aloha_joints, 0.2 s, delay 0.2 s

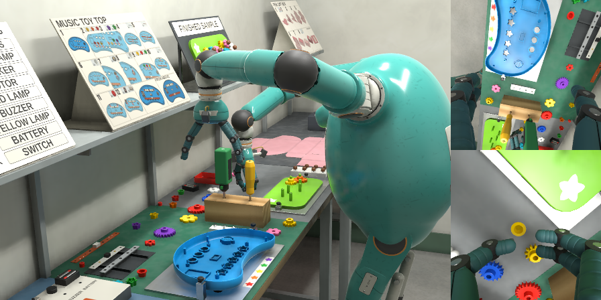R joints 88 24 -87 84 84 -74 -62, 429 25 46, -1 0 -100, -77 64 1, 24, tips 0 -21 129, 12 20 130, -12 20 130. L joints 84 110 -71 119 -72 87 44, 330 422 275, 1 0 -100, 97 26 0, 126, tips 0 75 145, 12 -74 147, -12 -74 147. Torso joints 485. Base. Camera -389 1736 677, 45 -86 -25, -89 -45 -3
[1.474, 1.912, -1.232, 2.076, -1.250, 1.518, 0.776, 1.00, 0.000, 0.075, 0.145, 0.012, -0.074, 0.147, -0.012, -0.074, 0.147, 1.532, 0.418, -1.518, 1.463, 1.474, -1.299, -1.082, 0.19, 0.000, -0.021, 0.129, 0.012, 0.020, 0.130, -0.012, 0.020, 0.130, 0.485, 0.000, 0.000, 0.000]

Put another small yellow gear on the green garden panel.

[1.474, 1.913, -1.231, 2.076, -1.248, 1.517, 0.776, 1.00, 0.000, 0.075, 0.145, 0.012, -0.074, 0.147, -0.012, -0.074, 0.147, 1.544, 0.243, -1.495, 1.203, 1.486, -1.306, -1.170, 0.19, 0.000, -0.021, 0.129, 0.012, 0.020, 0.130, -0.012, 0.020, 0.130, 0.485, 0.000, 0.000, 0.000]
